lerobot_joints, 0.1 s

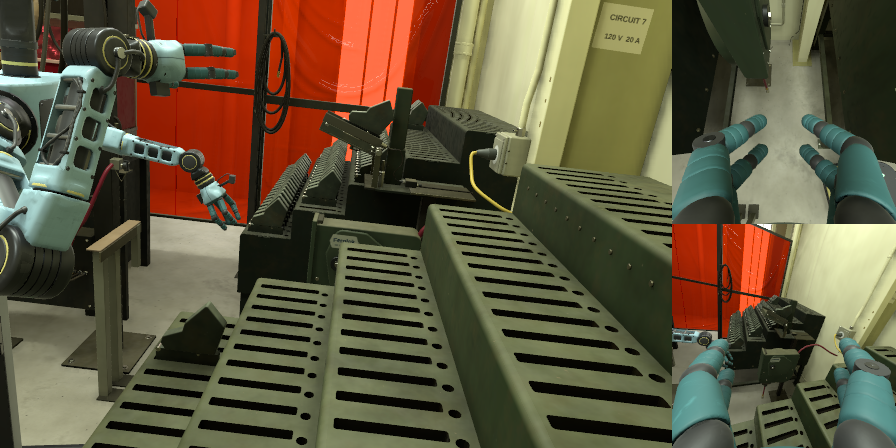R joints 37 46 13 136 95 -69 81, 402 -148 696, 56 83 -7, 82 -53 24, 112, tips 19 -66 131, 19 66 131, -19 66 131, -19 -66 131. L joints -30 63 16 106 66 -46 84, 460 443 214, 56 -12 -82, -21 -98 0, 35, tips 19 26 131, 19 -26 131, -19 -26 131, -19 26 131. Torso joints 762. Base. Camera 484 -1129 742, 19 93 -31, 98 -16 11
{"right_j1.pos": 36.7, "right_j2.pos": 45.6, "right_j3.pos": 13.4, "right_j4.pos": 136.3, "right_j5.pos": 94.9, "right_j6.pos": -68.6, "right_j7.pos": 81.4, "right_grip.pos": 100, "right_thumb_x.pos": 18.6, "right_thumb_y.pos": -65.9, "right_thumb_z.pos": 131.2, "right_index_x.pos": 18.6, "right_index_y.pos": 65.7, "right_index_z.pos": 131.2, "right_middle_x.pos": -18.6, "right_middle_y.pos": 65.7, "right_middle_z.pos": 131.2, "right_ring_x.pos": -18.6, "right_ring_y.pos": -65.7, "right_ring_z.pos": 131.2, "left_j1.pos": -30.3, "left_j2.pos": 63.0, "left_j3.pos": 16.0, "left_j4.pos": 106.3, "left_j5.pos": 66.3, "left_j6.pos": -46.1, "left_j7.pos": 83.8, "left_grip.pos": 32, "left_thumb_x.pos": 18.9, "left_thumb_y.pos": 25.8, "left_thumb_z.pos": 131.4, "left_index_x.pos": 18.6, "left_index_y.pos": -25.7, "left_index_z.pos": 131.1, "left_middle_x.pos": -18.6, "left_middle_y.pos": -25.9, "left_middle_z.pos": 131.0, "left_ring_x.pos": -18.6, "left_ring_y.pos": 25.5, "left_ring_z.pos": 130.9, "t1.pos": 762.4, "forward.pos": 0.0, "left.pos": 0.0, "turn_left.pos": 0.0}

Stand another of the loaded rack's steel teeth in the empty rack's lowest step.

{"right_j1.pos": 36.7, "right_j2.pos": 45.6, "right_j3.pos": 13.4, "right_j4.pos": 136.3, "right_j5.pos": 94.9, "right_j6.pos": -68.6, "right_j7.pos": 81.4, "right_grip.pos": 100, "right_thumb_x.pos": 18.6, "right_thumb_y.pos": -65.8, "right_thumb_z.pos": 131.2, "right_index_x.pos": 18.6, "right_index_y.pos": 65.7, "right_index_z.pos": 131.2, "right_middle_x.pos": -18.6, "right_middle_y.pos": 65.7, "right_middle_z.pos": 131.2, "right_ring_x.pos": -18.6, "right_ring_y.pos": -65.7, "right_ring_z.pos": 131.2, "left_j1.pos": -30.3, "left_j2.pos": 63.0, "left_j3.pos": 16.0, "left_j4.pos": 106.3, "left_j5.pos": 66.2, "left_j6.pos": -46.1, "left_j7.pos": 83.9, "left_grip.pos": 32, "left_thumb_x.pos": 19.0, "left_thumb_y.pos": 25.8, "left_thumb_z.pos": 131.4, "left_index_x.pos": 18.6, "left_index_y.pos": -25.4, "left_index_z.pos": 131.1, "left_middle_x.pos": -18.6, "left_middle_y.pos": -25.3, "left_middle_z.pos": 131.0, "left_ring_x.pos": -18.6, "left_ring_y.pos": 25.5, "left_ring_z.pos": 130.8, "t1.pos": 762.4, "forward.pos": 13.2, "left.pos": 60.2, "turn_left.pos": 0.2}
